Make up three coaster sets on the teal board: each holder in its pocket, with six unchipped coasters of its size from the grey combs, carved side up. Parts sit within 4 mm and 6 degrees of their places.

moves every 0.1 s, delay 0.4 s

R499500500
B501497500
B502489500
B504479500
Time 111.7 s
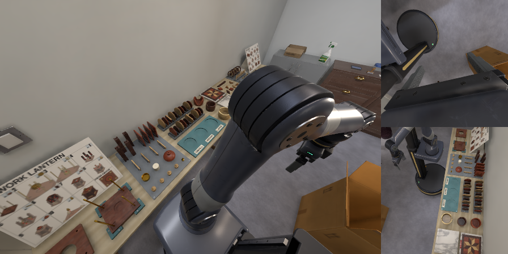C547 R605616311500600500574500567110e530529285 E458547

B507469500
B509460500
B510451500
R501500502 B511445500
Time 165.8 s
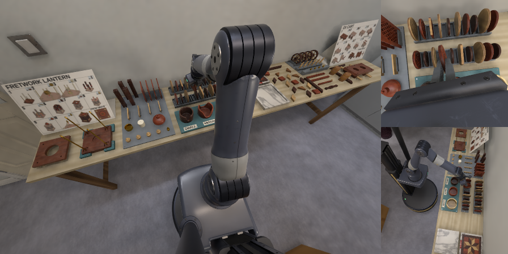C558 R507629410490584553586481547008e526533310 E488557

R508499489509489491500
R508499489509489491500
R507499489509489491500
R508500488510489491500
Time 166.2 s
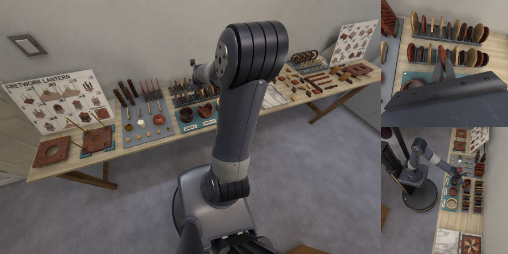C558 R510629405491577563573462556008e527530304 E488557

R508501488510489490500
R509501489509489490500
R510502489509489490500
R510502489509489490500
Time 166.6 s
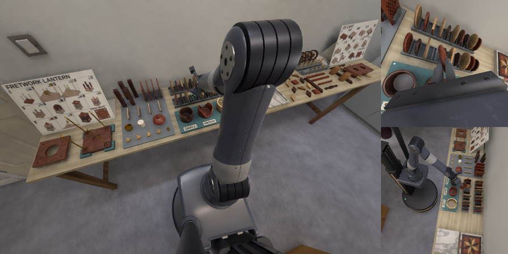C558 R513629400490569572557444561008e528528300 E488557

R510502488509490490500
R509503488510490490500
R510503488510490491500
R510503487510489491500
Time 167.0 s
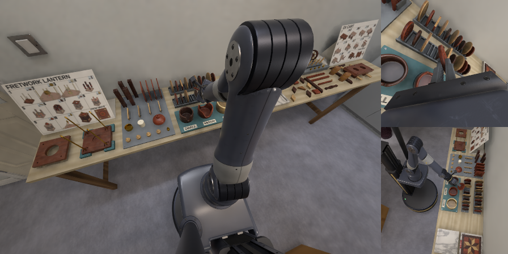C558 R517630396487560579536429560008e530528298 E488557

R511504486510490490500
R511506486510490490500
R511509487510490490500
R511519487509489491500
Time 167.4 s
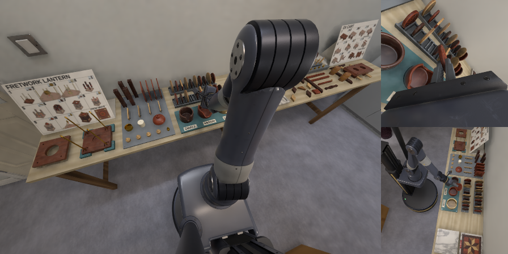C558 R521631390482550585516416553008e532528299 E488557

R509528488508490492500
R507527491505493495500
R505521494503496498500
R502511497
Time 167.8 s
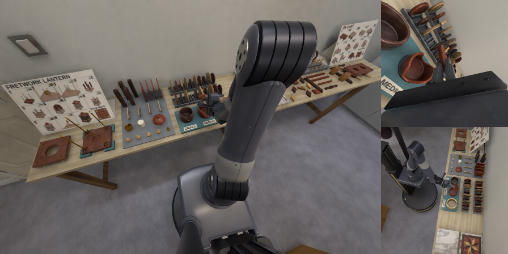C557 R525636384475541588495409541008e537532308 E488557

hold
R500500499
hold
hold
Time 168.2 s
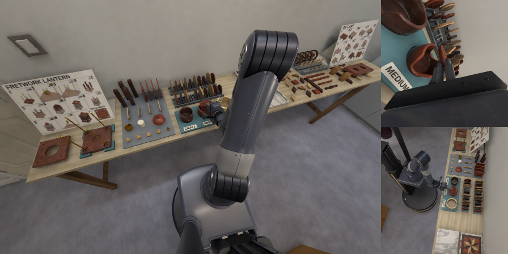C558 R527645381470537588488407535008e543540320 E488557

R500502500
R499504501
R499505501
R499505500
R500505500
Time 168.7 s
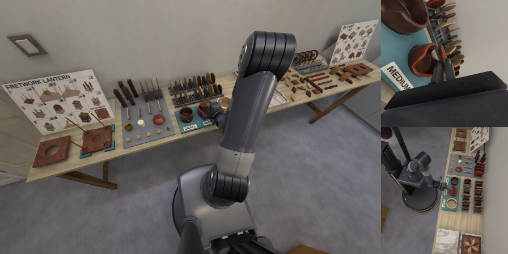C558 R527646381470537588488407535008e543540321 E488557

R500505500
R500504500
R500504499
R500505499
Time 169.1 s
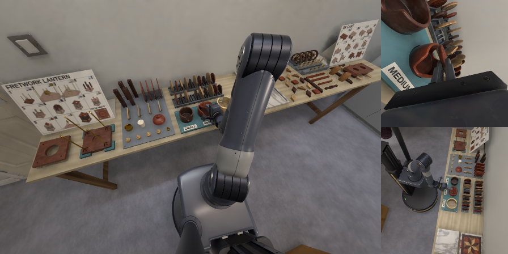C558 R527648382470537588488407535008e543542324 E488557

R501505500
R500505500
R500505499
R500505499
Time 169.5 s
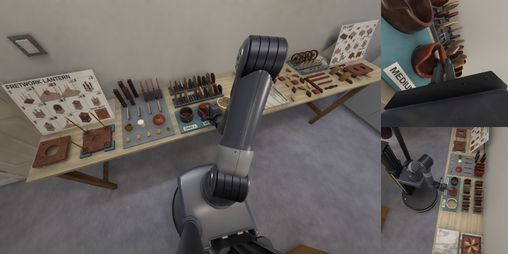C558 R527650382470537588488407535008e544544327 E488557

R500504500
R500504500
R500505499
R501505499
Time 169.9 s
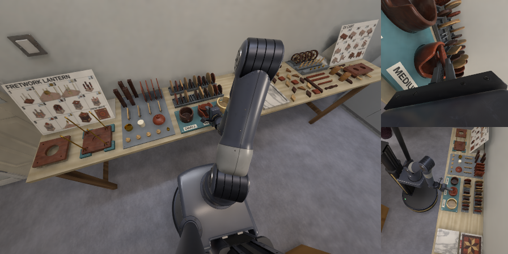C558 R527653382470537588488407535008e544547329 E488557

R501504500
R500505500
R500505499
R500505499
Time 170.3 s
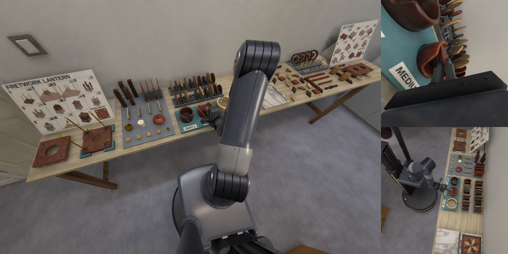C558 R527655382470537588488407535008e545549331 E488557

R500505499
R500505499
R500504500
R501504500
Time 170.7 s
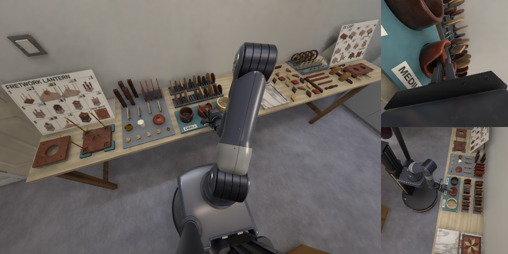C558 R527657382470537588488407535008e545551333 E488557

R501505499
R500504499
R500503500
R500502500
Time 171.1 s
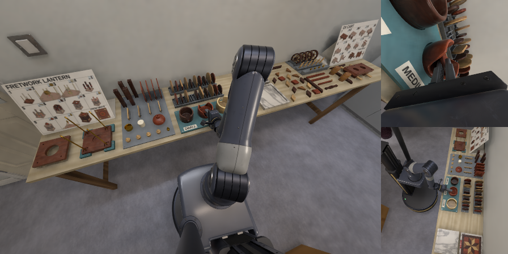C558 R527659382470537588488407535008e545554336 E488557

R500502500
hold
hold
R500500499499500500514
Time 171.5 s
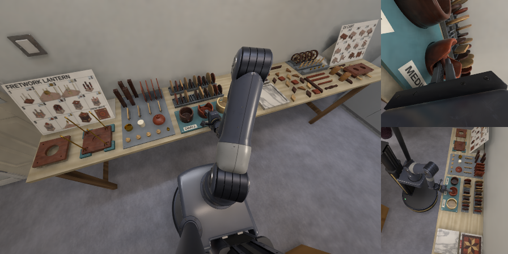C558 R527661382470537588488407535008e546556337 E488557

R500500499499500500508
hold
hold
hold
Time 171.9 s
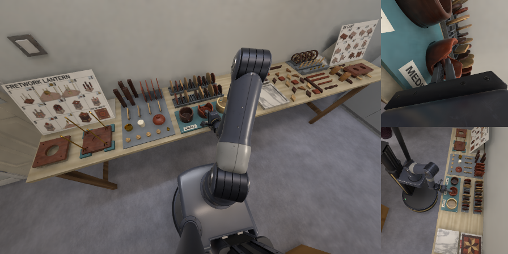C558 R527662382470537588489407535009e546556338 E488557

hold
hold
hold
R503500494
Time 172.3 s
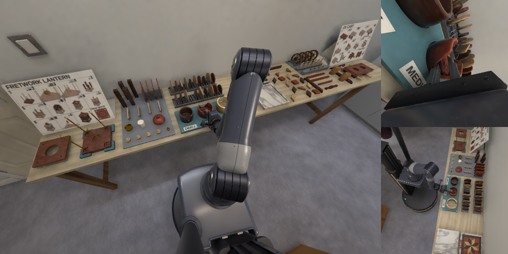C558 R527662382470537588488407535018e546556338 E488557

R505499487
R506499482
R506499481
R505501482
R505501484
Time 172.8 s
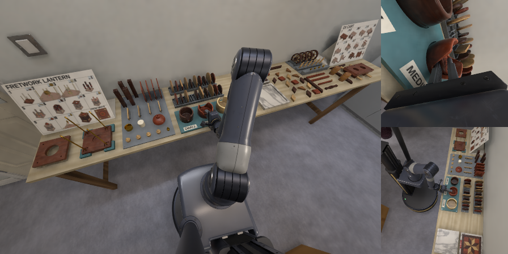C558 R527662381470537588488407535016e546556337 E488557

R503503487
R502500495
hold
hold
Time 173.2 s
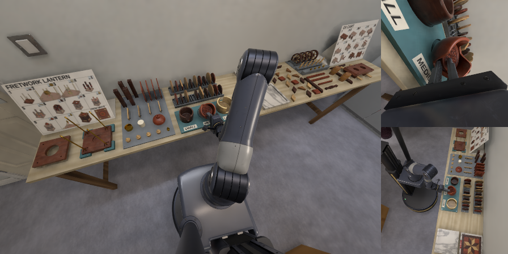C558 R529661375470536589489407534016e551557337 E488557

hold
hold
hold
R500500500
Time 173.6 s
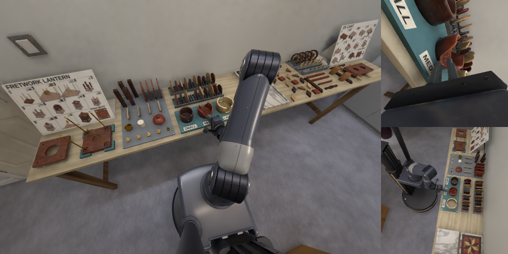C558 R530662372470537588489407535016e552557337 E488557

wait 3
R500489499500501500508
R500476499499501501500
R499466499496504503500
R497463500493507506500
R489470505491508508500
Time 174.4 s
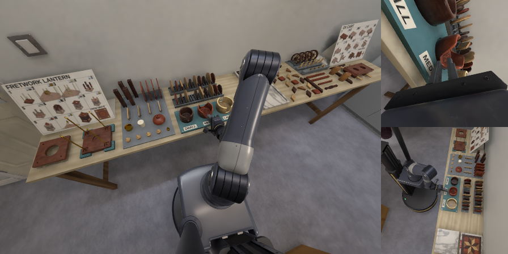C558 R530661372471537588489407536016e552555336 E488557

R480480511489507510500
R474487515488507511500
R474491515488507511500
R475493514489507511500
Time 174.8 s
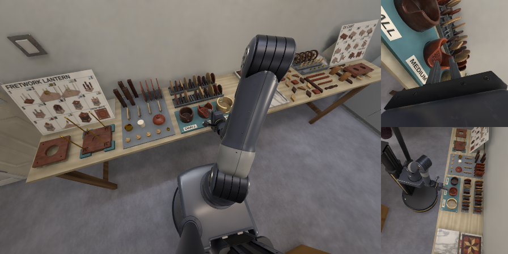C558 R529649372474541587495409541024e545540321 E488557

R476493514489508511500
R478494513490509510500
R479494512490509510500
R480495511490510510500
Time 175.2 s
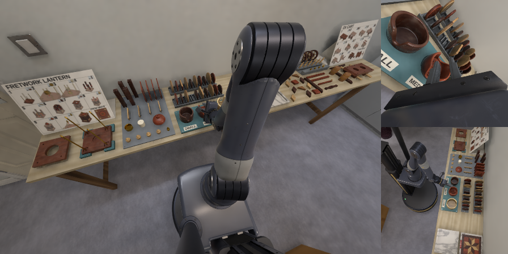C557 R518642379476553581517420557024e532530305 E488557

R481496512490510510500
R481498512489510509500
R481500511489510509500
R480501511490511508500
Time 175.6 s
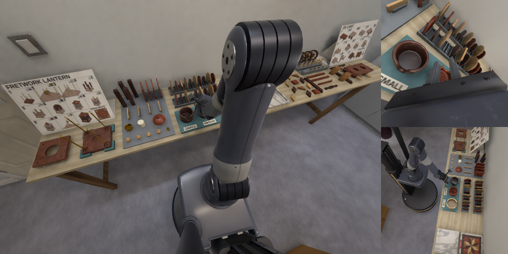C558 R509640384477560576535432564024e528529301 E488557

R481501511490511508500
R480501511490511508500
R480501510490511508500
R480501510490512507500
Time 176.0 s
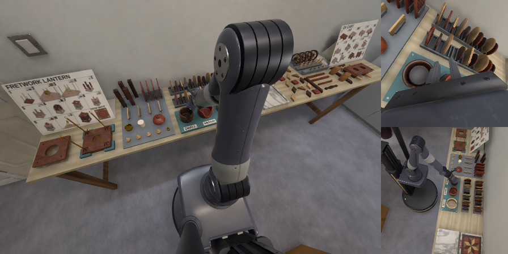C558 R501639389480569569554449567024e525529301 E488557

R481501510490512507500
R482502510490512507500
R483502510490512507500
R484502510490513507500
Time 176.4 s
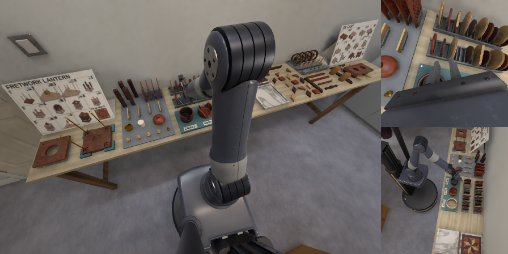C558 R491640395482578560572469562024e520532306 E488557

R486503509490513506500
R490506507490513505500
R494508506491512504500
R497511506493509503500
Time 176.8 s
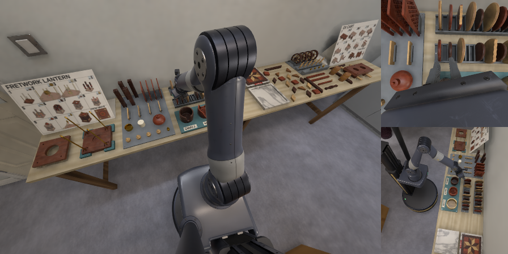C558 R483641400485585551585485550024e516536312 E488557

R499512505496505502500
R500507503498502501500
hold
hold
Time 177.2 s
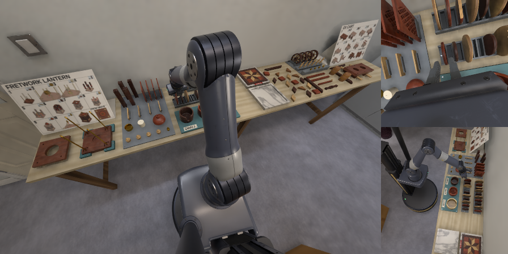C558 R479644403487590541594498535024e512540318 E488557

hold
hold
hold
R502499499
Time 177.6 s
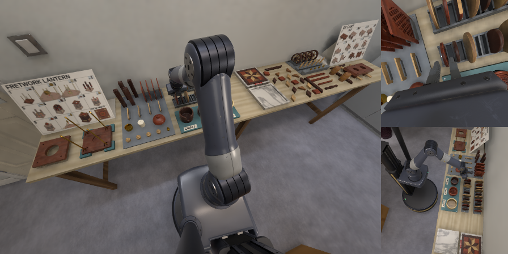C558 R479647404487591538595500532024e512541320 E488557

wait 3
R500502501
R499506502
R499510504
R499511505
R500512505
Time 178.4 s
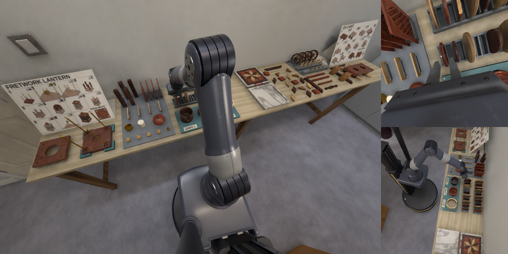C558 R479647404487591538595500532024e512542320 E488557

R500512504
R499509503
R500506502
R500503501
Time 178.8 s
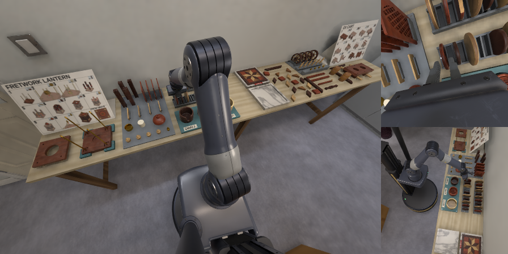C558 R478650406487591538595500532024e511544322 E488557

hold
hold
hold
R501499499500500500476
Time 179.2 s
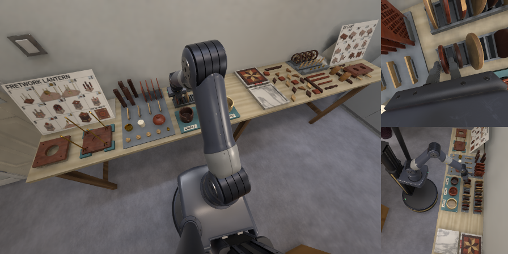C558 R478655408487592538595500532024e510547326 E488557

hold
hold
hold
hold
hold
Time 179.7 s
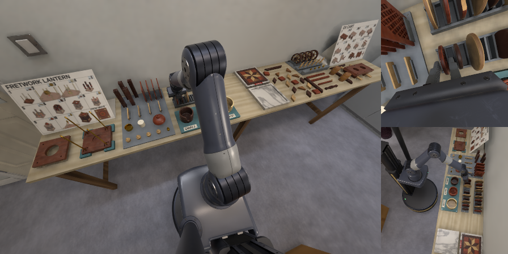C558 R478655408487591538595500532020e510547326 E488557

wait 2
R501486499
R501472499
R501462497
R502460494501500500500
R504462492504497499500
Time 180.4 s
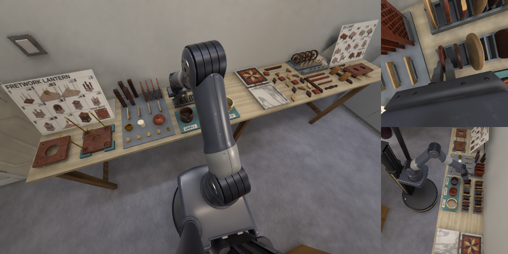C558 R478655408488592538595500532008e510546325 E488557

R506467492507493498500
R508477492509490497500
R510486493510489496500
R512493493511488495500
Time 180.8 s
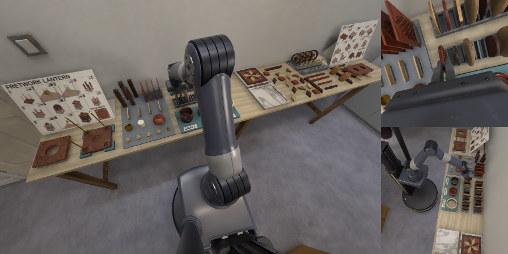C558 R478639406487591540595499532008e514539316 E488557

R514496493511488494500
R515498493510489494500
R516499493510489493500
R516499492510489493500
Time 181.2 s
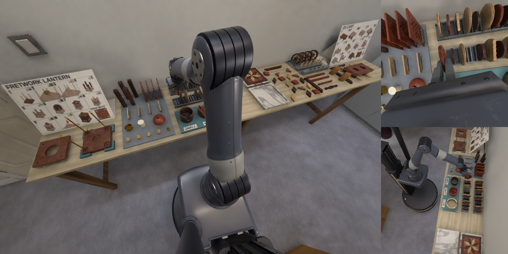C558 R482630403485585550588489546008e517533308 E488557

R516499492510489493500
R516499492510489493500
R516500492510489493500
R516499492510490492500
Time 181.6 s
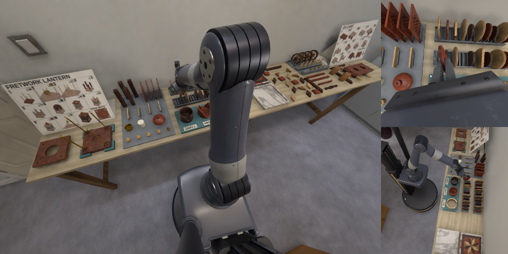C558 R488630400484578560577472557008e521530303 E488557

R517500493510490492500
R517500493511490492500
R517501492510491492500
R518502492510491491500
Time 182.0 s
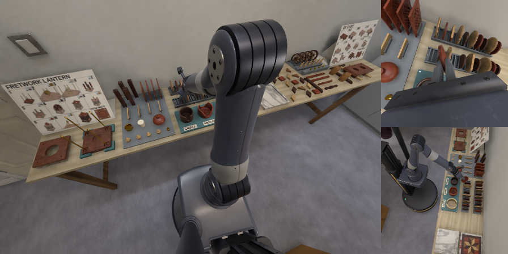C558 R494630397481571567565458563008e523529300 E488557

R519502493511491490500
R518503492511491491500
R518503492510492491500
R520503492510492490500
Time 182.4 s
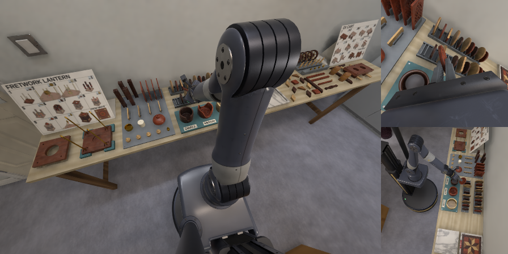C557 R501630394479562576547439563008e527528298 E488557

R520503491511492490500
R520504491511493490500
R520504491511493490500
R520506491511493490500
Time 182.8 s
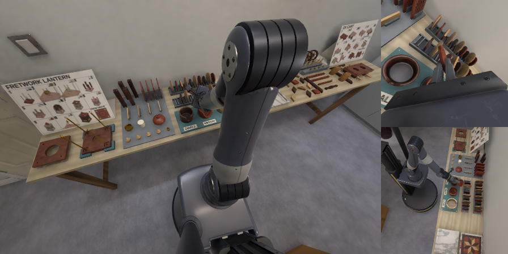C558 R508631391477554581531425558008e529528299 E488557

R520510491511493490500
R519519492510494490500
R517526492510494490500
R513525494507495493500
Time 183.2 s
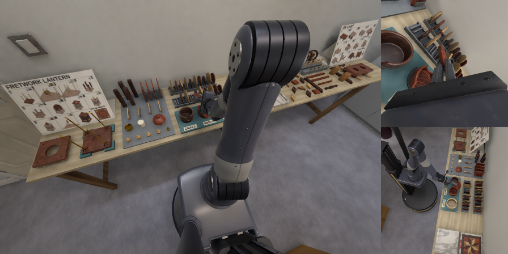C557 R518634386474542587509412546008e534531305 E488557

R509519496
R504510498501499499500
hold
hold
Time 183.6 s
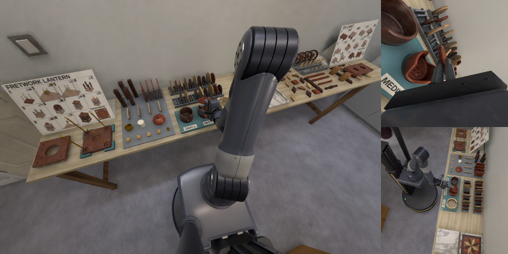C558 R525642383471533590492406533008e542540321 E488557

R500499499
hold
hold
hold
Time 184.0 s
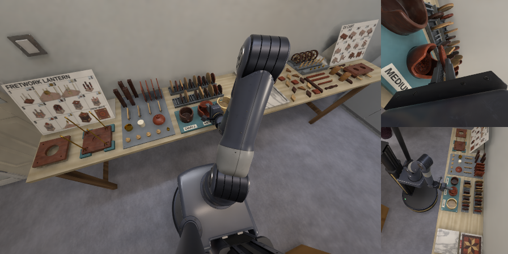C558 R527646382470532590490405531008e544543325 E488557

R500500500
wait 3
R500501499
R499503500
R499505500
R500505500
R500505499
R500505499
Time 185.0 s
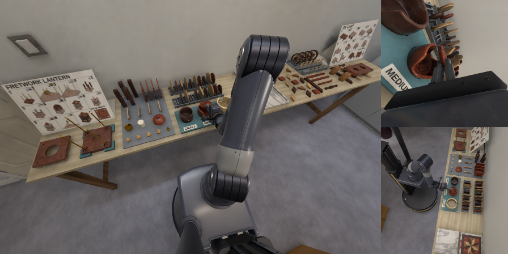C558 R527647382470533590490405531008e544544326 E488557

R500505499
R500505500
R500505500
R500505499
